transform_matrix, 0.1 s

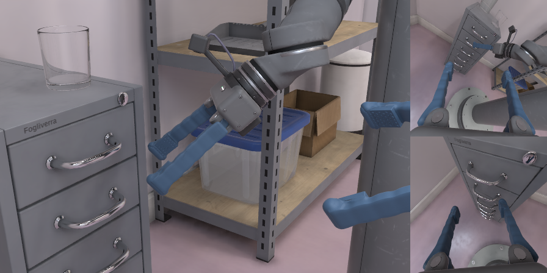R 355 -204 120, 60 -45 -66, -60 -80 0, 101. L 322 84 211, 11 -91 -40, -86 -29 42, 124. Camera 736 306 409, -63 -69 -36, -74 68 0
right matrix: 0.523 -0.603 0.603 0.355 -0.397 -0.798 -0.454 -0.204 0.755 -0.002 -0.656 0.120; gripper: 0.101
left matrix: 0.499 -0.860 0.111 0.322 -0.295 -0.289 -0.911 0.084 0.815 0.421 -0.397 0.211; gripper: 0.124

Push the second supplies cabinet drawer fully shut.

right matrix: 0.522 -0.603 0.603 0.343 -0.397 -0.798 -0.455 -0.189 0.755 -0.002 -0.656 0.133; gripper: 0.122
left matrix: 0.498 -0.860 0.111 0.322 -0.295 -0.289 -0.911 0.084 0.815 0.421 -0.398 0.211
